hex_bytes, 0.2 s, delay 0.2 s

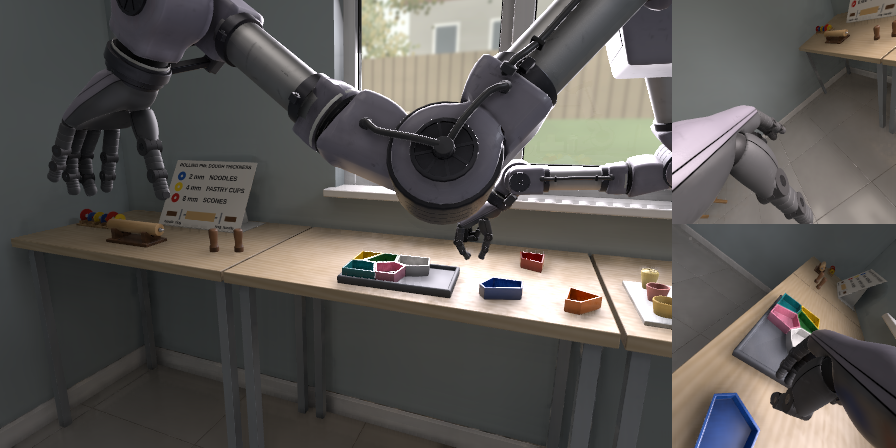R 352 337 1068, 8 100 -6, -90 9 42, 19, tips 15 30 124, 22 64 125, 5 64 125, -11 40 66, -27 38 60. L -256 77 530, 0 100 0, 88 0 -47, 96, tips 15 12 123, 26 -105 124, 5 -106 125, -16 -106 122, -40 -102 103. Base. Camera 429, 0 23 97, 100 1 0

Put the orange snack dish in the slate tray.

7B772B80A7FA81499DCE4800800800800800800800800800800800800800800800800800800800800800000800800800800800800800800800800800800800800800800800800
